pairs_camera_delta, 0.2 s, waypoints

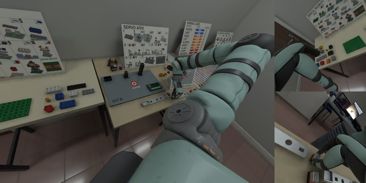R 244 35 613, -18 67 72, 18 75 -64, 4, tips 13 26 104, 13 50 105, 5 37 58. L -471 66 42, -18 63 75, 73 60 -32, 81, tips 13 10 103, 18 -89 104, 3 -90 105. Base. Head -49 41. Camera 1262, 18 -63 -75

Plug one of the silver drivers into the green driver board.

R: position x=+3 y=-6 z=-7 grip=-4 thumb thumb_x=+1 thumb_y=+10 thumb_z=-3 index index_x=+1 index_y=-9 index_z=-3 middle middle_x=+0 middle_y=+0 middle_z=-1 | L: position x=+0 y=+0 z=+0 | base forward=+0 left=+0 turn_left=+0.0
